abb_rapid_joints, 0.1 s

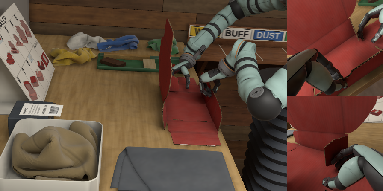R joints 41 63 -68 101 125 -12 5, 445 -139 27, -20 76 -62, 97 23 -3, 35, tips 12 15 104, 17 62 105, 4 64 105. L joints 48 28 -67 123 54 -114 135, 368 -10 58, -5 -26 -96, -100 -7 7, 0, tips 13 -18 104, 16 -26 98, 4 -29 100. Torso joints 260. Base. Camera 615 1386 645, -2 -92 -40, -100 -1 7
T_ROB_R: MoveAbsJ [41.4,63.4,-67.6,100.8,124.9,-12.5,4.9], vmax, fine, tool0;
T_ROB_R: g_MoveTo 35.0;
T_ROB_R: Set_thumb [12.3,15.2,104.5];
T_ROB_R: Set_index [17.3,62.0,105.4];
T_ROB_R: Set_middle [3.5,63.7,105.3];
T_ROB_L: MoveAbsJ [48.5,28.4,-67.2,123.3,53.6,-113.7,135.0], vmax, fine, tool0;
T_ROB_L: g_MoveTo 0.0;
T_ROB_L: Set_thumb [13.3,-18.1,104.2];
T_ROB_L: Set_index [15.8,-26.0,98.1];
T_ROB_L: Set_middle [4.5,-29.0,99.7];
Set_torso [259.8];
Set_base [0.0,0.0,0.0];

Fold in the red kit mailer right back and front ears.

T_ROB_R: MoveAbsJ [42.5,61.6,-67.6,99.2,125.1,-14.3,5.1], vmax, fine, tool0;
T_ROB_R: g_MoveTo 35.6;
T_ROB_R: Set_thumb [12.6,16.1,104.9];
T_ROB_R: Set_index [18.3,64.0,105.4];
T_ROB_R: Set_middle [3.5,63.1,105.3];
T_ROB_L: MoveAbsJ [48.4,28.3,-67.6,122.8,52.7,-113.2,134.9], vmax, fine, tool0;
T_ROB_L: Set_thumb [17.1,-43.5,96.9];
T_ROB_L: Set_index [13.8,-12.5,87.0];
T_ROB_L: Set_middle [4.7,-28.2,98.5];
Set_base [0.0,0.1,0.0];
